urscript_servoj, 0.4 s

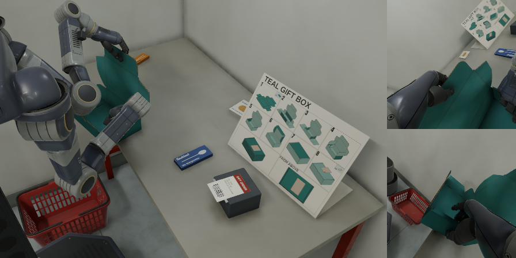R joints -52 18 32 85 32 -85 -71, 381 89 846, 1 13 -99, -3 99 13, 38, tips 12 30 125, 21 105 125, 3 61 121, -13 61 120, -31 60 113. L joints -39 56 66 118 -19 -111 -63, 470 205 1061, 11 -3 -99, -92 37 -11, 0, tips 18 -62 119, 21 -76 126, 5 -66 127, -12 -67 121, -27 -87 110. Torso joints 633. Base. Camera -60 -913 1774, 47 59 -66, 78 -62 0
servoj([-0.9061, 0.3204, 0.5642, 1.4796, 0.5564, -1.4810, -1.2340]) # right
rq_move(154) # right
set_thumb([0.012, 0.030, 0.125]) # right
set_index([0.021, 0.105, 0.125]) # right
set_middle([0.003, 0.061, 0.121]) # right
set_ring([-0.013, 0.061, 0.120]) # right
set_little([-0.031, 0.060, 0.113]) # right
servoj([-0.6799, 0.9715, 1.1445, 2.0593, -0.3230, -1.9425, -1.0930]) # left
rq_move(255) # left
set_thumb([0.018, -0.062, 0.119]) # left
set_index([0.021, -0.076, 0.126]) # left
set_middle([0.005, -0.066, 0.127]) # left
set_ring([-0.012, -0.067, 0.121]) # left
set_little([-0.027, -0.087, 0.110]) # left
set_torso([0.633])
set_base([0.000, 0.000, 0.0000])

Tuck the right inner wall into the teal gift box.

servoj([-0.9039, 0.3258, 0.5642, 1.4708, 0.5478, -1.4843, -1.2190]) # right
rq_move(174) # right
set_thumb([0.007, 0.028, 0.124]) # right
set_index([0.022, 0.105, 0.125]) # right
set_middle([0.003, 0.071, 0.120]) # right
set_ring([-0.013, 0.072, 0.120]) # right
set_little([-0.032, 0.071, 0.113]) # right
servoj([-0.6793, 0.9653, 1.1484, 2.0558, -0.3304, -1.9373, -1.0913]) # left
set_thumb([0.012, -0.082, 0.105]) # left
set_index([0.021, -0.068, 0.125]) # left
set_middle([0.005, -0.038, 0.111]) # left
set_little([-0.027, -0.088, 0.110]) # left
set_base([0.000, 0.000, -0.0002])
